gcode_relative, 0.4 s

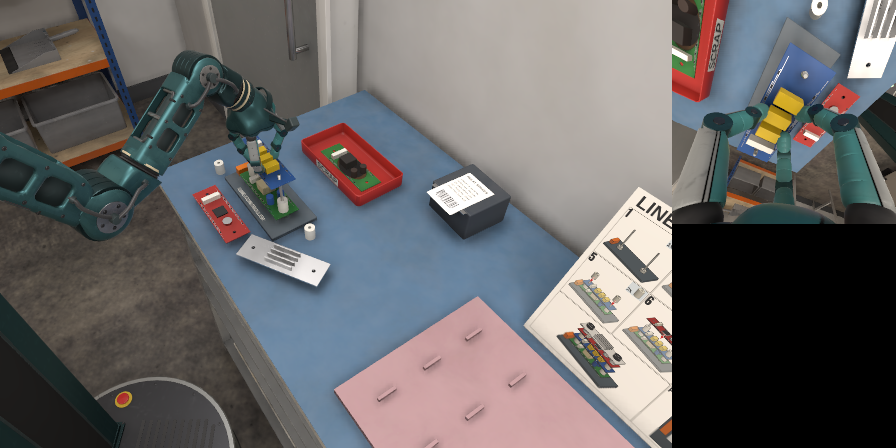R 390 375 132, 4 7 -100, -84 -53 -7, 34, tips 0 -29 154, 20 12 152, -21 12 152. Base. Camera 544 -406 790, 0 67 -74, 100 -1 -1

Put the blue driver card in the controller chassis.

G91 G1 X0.0 Y-0.7 Z-5.7 A0.0 B0.0 C0.0 S19.0
